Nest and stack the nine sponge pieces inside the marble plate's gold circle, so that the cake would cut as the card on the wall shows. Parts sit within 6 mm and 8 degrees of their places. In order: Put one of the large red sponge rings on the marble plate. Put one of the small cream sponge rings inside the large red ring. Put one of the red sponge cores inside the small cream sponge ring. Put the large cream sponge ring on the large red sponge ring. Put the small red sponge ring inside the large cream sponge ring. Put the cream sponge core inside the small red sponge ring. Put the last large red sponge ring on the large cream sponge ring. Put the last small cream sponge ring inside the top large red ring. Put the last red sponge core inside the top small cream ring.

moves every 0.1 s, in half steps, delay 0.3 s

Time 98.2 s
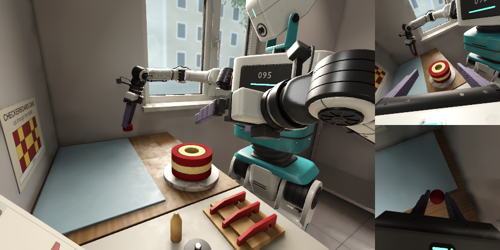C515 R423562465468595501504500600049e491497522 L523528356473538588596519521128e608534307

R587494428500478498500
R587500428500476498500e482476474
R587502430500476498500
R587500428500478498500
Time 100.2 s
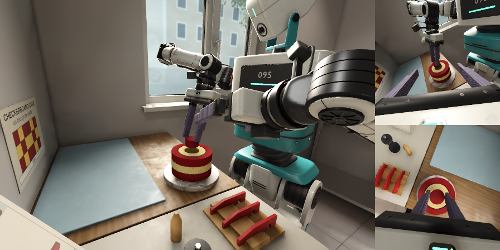C515 R504554396476595480435500576049e475475469 L523528356473538588596519521128e608534307

hold
R500502500
R500506502
R500512502
R500520502
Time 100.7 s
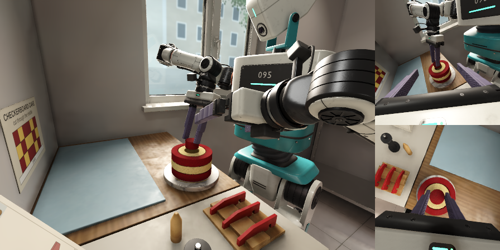C515 R504556396476595480435500576049e475476469 L523528356473538588596519521128e608534307

R500526502
R500526500
R500520500
R500514500e499500496
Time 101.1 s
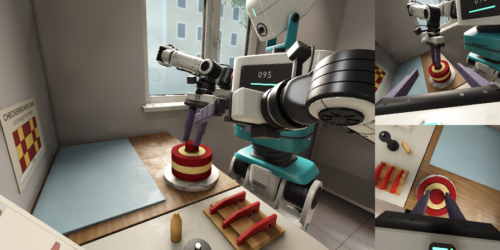C515 R504558396476595480435500576049e475477468 L523528356473538588596519521128e608534307

hold
R500502500500500500514
R500500500500500500508
hold
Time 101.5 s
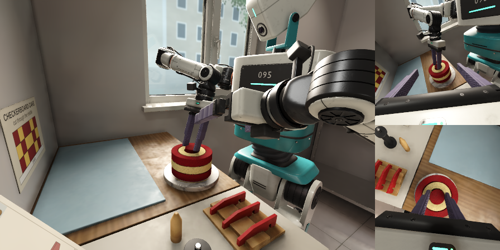C515 R504563397476595480435500576049e474479467 L523528356473538588596519521128e608534307

hold
hold
hold
hold
